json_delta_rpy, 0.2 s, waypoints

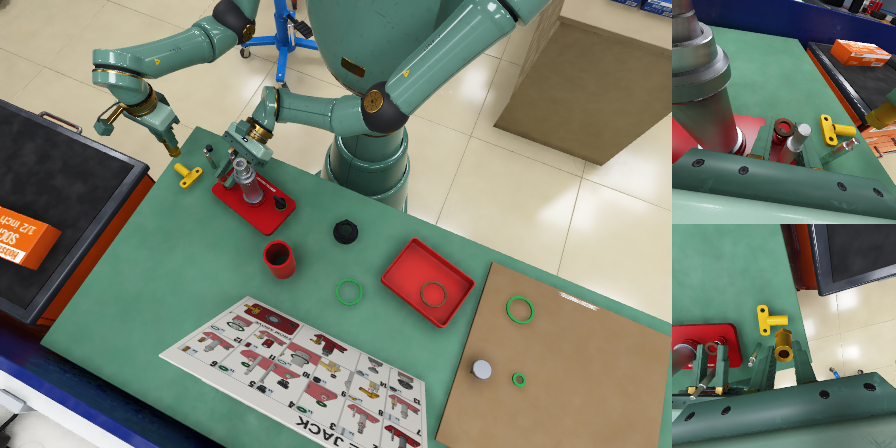R 478 -278 119, 0 0 -100, 14 -99 0, 23. L 458 -141 54, 88 -11 -47, -13 -99 0, 26. Base. Camera 660 321 853, -30 -21 -93, -58 81 1

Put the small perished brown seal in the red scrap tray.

{"right": {"position": {"x": -0.1, "y": 0.4, "z": 0.7}, "grip": 0.01}, "left": {"position": {"x": -0.3, "y": 0.7, "z": 20.2}, "rotation": {"roll": -0.1, "pitch": 0.0, "yaw": 0.0}, "grip": 0.17}, "base": {"forward": 0.3, "left": -0.1, "turn_left": 0.0}}
